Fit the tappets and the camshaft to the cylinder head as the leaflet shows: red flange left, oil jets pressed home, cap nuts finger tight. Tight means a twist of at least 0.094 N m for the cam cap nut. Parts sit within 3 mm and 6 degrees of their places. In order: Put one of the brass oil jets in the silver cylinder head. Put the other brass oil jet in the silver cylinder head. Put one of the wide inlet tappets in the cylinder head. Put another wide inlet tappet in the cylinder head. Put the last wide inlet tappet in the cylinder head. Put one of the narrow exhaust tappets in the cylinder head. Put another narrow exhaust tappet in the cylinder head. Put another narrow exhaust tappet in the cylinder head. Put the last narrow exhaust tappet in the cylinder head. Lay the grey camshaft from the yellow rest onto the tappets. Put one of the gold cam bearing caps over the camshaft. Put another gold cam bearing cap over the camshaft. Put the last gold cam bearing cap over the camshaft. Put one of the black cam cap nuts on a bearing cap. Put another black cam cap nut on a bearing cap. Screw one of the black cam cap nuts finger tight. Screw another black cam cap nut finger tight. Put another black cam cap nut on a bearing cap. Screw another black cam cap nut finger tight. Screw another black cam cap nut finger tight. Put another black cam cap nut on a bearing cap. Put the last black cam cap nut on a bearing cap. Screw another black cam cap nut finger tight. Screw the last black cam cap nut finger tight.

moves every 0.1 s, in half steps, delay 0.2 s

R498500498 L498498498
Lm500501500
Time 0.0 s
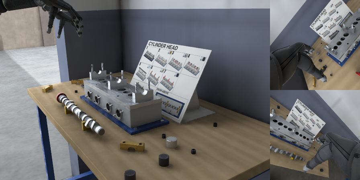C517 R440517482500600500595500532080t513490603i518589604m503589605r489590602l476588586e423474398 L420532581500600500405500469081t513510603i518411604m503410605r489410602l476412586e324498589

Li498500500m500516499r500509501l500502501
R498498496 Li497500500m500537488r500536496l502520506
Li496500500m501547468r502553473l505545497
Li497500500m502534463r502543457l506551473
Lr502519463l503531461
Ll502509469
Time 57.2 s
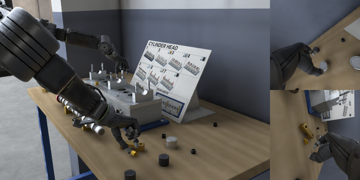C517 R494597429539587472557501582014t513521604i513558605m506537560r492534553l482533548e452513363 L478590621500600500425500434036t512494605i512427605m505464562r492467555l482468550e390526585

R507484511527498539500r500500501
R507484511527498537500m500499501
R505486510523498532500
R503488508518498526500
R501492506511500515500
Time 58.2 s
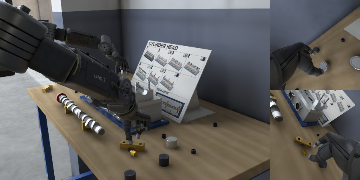C517 R496593434500600500554500584015t513520604i513558605m506537562r492534555l482533550e449509361 L478590621500600500425500434036t512494605i512427605m505464562r492467555l482468550e390526585

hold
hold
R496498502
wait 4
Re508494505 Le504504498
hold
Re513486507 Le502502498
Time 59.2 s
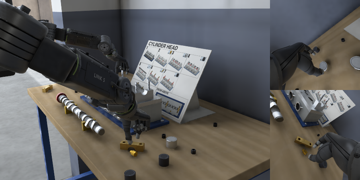C517 R496593434500600500554500584015t513520604i513558605m506537562r492534555l482533550e449509361 L478590621500600500425500434036t512494605i512427605m505464562r492467555l482468550e390526585

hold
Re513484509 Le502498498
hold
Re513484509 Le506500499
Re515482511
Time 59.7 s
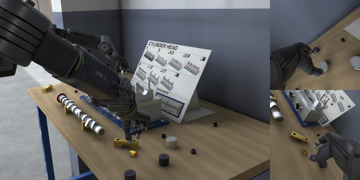C517 R496593434500600500554500584015t513520604i513558605m506537562r492534555l482533550e451506362 L478590621500600500425500434036t512494605i512427605m505464562r492467555l482468550e390526585

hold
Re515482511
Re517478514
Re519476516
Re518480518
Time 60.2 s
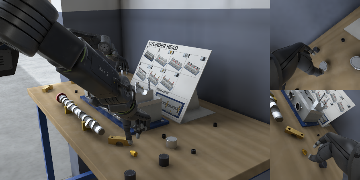C517 R496593434500600500554500584015t513520604i513558605m506537562r492534555l482533550e453502364 L478590621500600500425500434036t512494605i512427605m505464562r492467555l482468550e390526585

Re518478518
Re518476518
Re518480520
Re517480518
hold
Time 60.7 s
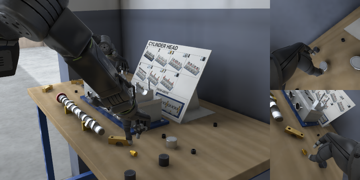C517 R496593434500600500554500584015t513520604i513558605m506537562r492534555l482533550e457497368 L478590621500600500425500434036t512494605i512427605m505464562r492467555l482468550e390526585

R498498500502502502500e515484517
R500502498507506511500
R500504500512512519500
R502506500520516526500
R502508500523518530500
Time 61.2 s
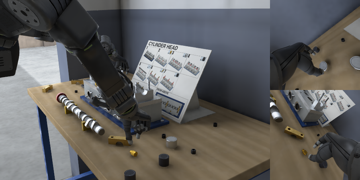C517 R496593434497600501555500583015t513520604i513558605m506537562r492534555l482533550e461493371 L478590621500600500425500434036t512494605i512427605m505464562r492467555l482468550e390526585

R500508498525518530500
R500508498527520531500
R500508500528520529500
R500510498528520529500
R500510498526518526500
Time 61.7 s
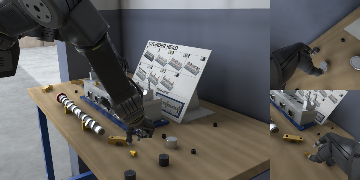C517 R496595435476595520566500575015t513520604i513558605m506537562r492534555l482533550e465493375 L478590621500600500425500434036t512494605i512427605m505464562r492467555l482468550e390526585

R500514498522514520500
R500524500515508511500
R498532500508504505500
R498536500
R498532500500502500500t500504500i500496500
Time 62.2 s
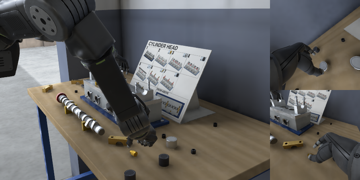C517 R496598435463583541575500566015t513520604i513558605m506537562r492534555l482533550e467500376 L478590621500600500425500434036t512494605i512427605m505464562r492467555l482468550e390526585

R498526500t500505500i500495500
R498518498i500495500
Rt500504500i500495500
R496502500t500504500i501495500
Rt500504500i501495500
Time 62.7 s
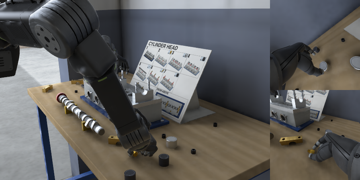C517 R496606435463583542575500566008t513524604i513554605m506536562r492534555l482533550e468506376 L478590621500600500425500434036t512494605i512427605m505464562r492467555l482468550e390526585

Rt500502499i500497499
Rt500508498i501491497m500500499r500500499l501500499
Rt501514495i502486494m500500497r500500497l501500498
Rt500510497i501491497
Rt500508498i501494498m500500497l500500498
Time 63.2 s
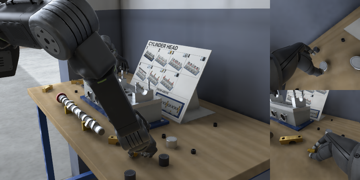C517 R496606435463583542575500566005t513526604i513551605m506537562r492534555l482533549e468507376 L478590621500600500425500434036t512494605i512427605m505464562r492467555l482468550e390526585

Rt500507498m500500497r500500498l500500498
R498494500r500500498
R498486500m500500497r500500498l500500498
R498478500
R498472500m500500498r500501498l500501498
